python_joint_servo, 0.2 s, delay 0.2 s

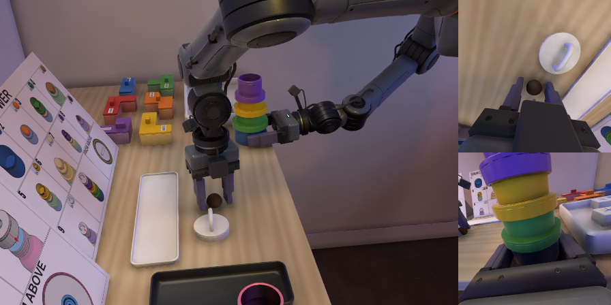R joints 7 29 -63 97 31 -2 -155, 480 -18 20, 86 51 -9, 51 -86 0, 81. L joints 95 45 -125 102 -59 -3 -84, 454 280 21, 0 0 -100, 76 65 0, 46. Torso joints 530. Base. Camera 156 955 557, 31 -81 -50, -94 -35 -3
right.servo_j([0.125, 0.512, -1.104, 1.696, 0.533, -0.029, -2.706])
right.gripper.move(0.081)
left.servo_j([1.658, 0.777, -2.181, 1.774, -1.023, -0.046, -1.466])
left.gripper.move(0.046)
torso.move(0.530)
base.move(0.000, 0.000, 0.000)

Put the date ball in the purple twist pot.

right.servo_j([0.125, 0.512, -1.105, 1.697, 0.533, -0.030, -2.707])
right.gripper.move(0.073)
left.servo_j([1.657, 0.775, -2.181, 1.771, -1.023, -0.045, -1.467])
left.gripper.move(0.043)
